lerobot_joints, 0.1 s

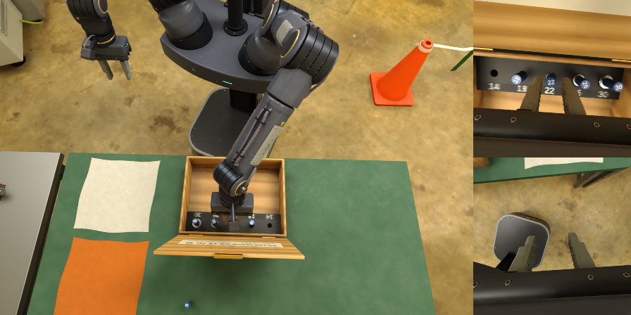R joints -32 5 -24 121 -20 48 -3, 376 -198 270, 16 6 -98, 38 -93 0, 45. L joints 9 49 6 82 -47 40 48, 610 272 118, 26 10 -96, 37 -93 0, 27. Torso joints 580. Base. Camera 745 353 1002, -34 -16 -93, -40 91 -1
{"right_j1.pos": -32.1, "right_j2.pos": 5.4, "right_j3.pos": -24.5, "right_j4.pos": 121.2, "right_j5.pos": -20.3, "right_j6.pos": 48.3, "right_j7.pos": -3.0, "right_grip.pos": 41, "left_j1.pos": 9.0, "left_j2.pos": 49.2, "left_j3.pos": 6.2, "left_j4.pos": 81.7, "left_j5.pos": -47.3, "left_j6.pos": 39.8, "left_j7.pos": 48.2, "left_grip.pos": 25, "t1.pos": 580.4, "forward.pos": 0.0, "left.pos": 0.0, "turn_left.pos": 0.0}

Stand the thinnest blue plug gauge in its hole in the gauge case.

{"right_j1.pos": -32.2, "right_j2.pos": 6.3, "right_j3.pos": -25.3, "right_j4.pos": 121.9, "right_j5.pos": -20.1, "right_j6.pos": 46.8, "right_j7.pos": -3.4, "right_grip.pos": 41, "left_j1.pos": 9.0, "left_j2.pos": 49.9, "left_j3.pos": 5.6, "left_j4.pos": 81.8, "left_j5.pos": -47.5, "left_j6.pos": 39.0, "left_j7.pos": 48.5, "left_grip.pos": 25, "t1.pos": 592.6, "forward.pos": 0.0, "left.pos": 0.0, "turn_left.pos": 0.0}
